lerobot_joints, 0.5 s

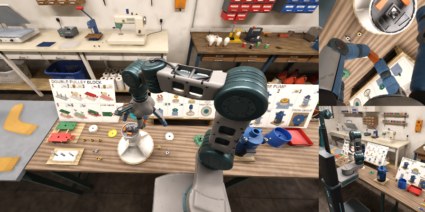R joints 13 -79 0 104 1 75 71, 356 256 267, 0 -1 -100, 100 -10 0, 18, tips 0 -18 156, 97 0 156, 0 19 157, -97 0 156. Torso joints 594. Base. Head 3 49. Camera 18 168 764, 66 3 -75, 5 -100 0
{"j1.pos": 13.2, "j2.pos": -79.1, "j3.pos": 0.5, "j4.pos": 104.5, "j5.pos": 0.9, "j6.pos": 75.4, "j7.pos": 70.7, "grip.pos": 11, "thumb_x.pos": 0.0, "thumb_y.pos": -17.9, "thumb_z.pos": 156.2, "index_x.pos": 97.3, "index_y.pos": 0.0, "index_z.pos": 156.1, "middle_x.pos": 0.0, "middle_y.pos": 19.3, "middle_z.pos": 157.0, "ring_x.pos": -97.2, "ring_y.pos": 0.0, "ring_z.pos": 156.2, "t1.pos": 594.0, "forward.pos": 0.0, "left.pos": 0.0, "turn_left.pos": 0.0, "pan.pos": 3.0, "tilt.pos": 48.6}

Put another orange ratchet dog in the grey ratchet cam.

{"j1.pos": 8.4, "j2.pos": -77.6, "j3.pos": 7.1, "j4.pos": 102.1, "j5.pos": 0.0, "j6.pos": 70.6, "j7.pos": 69.7, "grip.pos": 2, "thumb_x.pos": 0.0, "thumb_y.pos": -6.9, "thumb_z.pos": 151.2, "index_x.pos": 97.2, "index_y.pos": 0.0, "index_z.pos": 156.2, "middle_x.pos": 0.0, "middle_y.pos": -1.7, "middle_z.pos": 145.0, "ring_x.pos": -97.6, "ring_y.pos": 0.0, "ring_z.pos": 155.8, "t1.pos": 594.0, "forward.pos": 0.0, "left.pos": 0.0, "turn_left.pos": 0.0, "pan.pos": 3.1, "tilt.pos": 48.6}
